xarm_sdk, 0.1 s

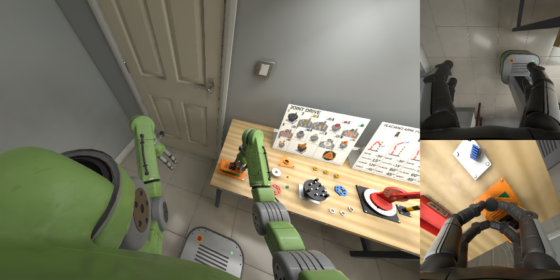R 534 -12 63, 0 0 -100, -80 60 0, 19, tips 19 -13 149, 18 21 149, -18 5 139, -18 -6 140. L 355 393 166, 0 0 -100, 0 -100 0, 126, tips 18 74 147, 18 -74 147, -18 -74 147, -18 74 147. Base. Camera 105 27 795, 58 22 -79, 35 -94 0
right.set_servo_cartesian([533.5, -12.5, 63.4, 179.9, -0.1, -126.6])
right.set_gripper_position(127)
right.move_thumb(18.7, -13.5, 149.3)
right.move_index(18.4, 21.4, 149.0)
right.move_middle(-18.4, 4.9, 139.4)
right.move_ring(-18.4, -5.6, 140.0)
left.set_servo_cartesian([355.3, 393.1, 165.5, -180.0, 0.1, 0.0])
left.set_gripper_position(850)
left.move_thumb(18.4, 74.0, 146.6)
left.move_index(18.4, -74.1, 146.5)
left.move_middle(-18.4, -74.1, 146.5)
left.move_ring(-18.4, 74.1, 146.5)
base.move(0.0, 0.0, 0.0)

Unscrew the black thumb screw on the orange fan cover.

right.set_servo_cartesian([529.1, -8.7, 62.6, 179.8, -0.2, -117.1])
right.set_gripper_position(26)
right.move_thumb(18.5, 6.8, 141.2)
right.move_index(18.4, 4.7, 144.1)
right.move_middle(-18.4, -9.8, 130.7)
right.move_ring(-18.4, 9.2, 131.3)
left.set_servo_cartesian([354.9, 393.5, 165.5, -180.0, 0.1, 0.0])
base.move(-0.2, 0.0, 0.0)
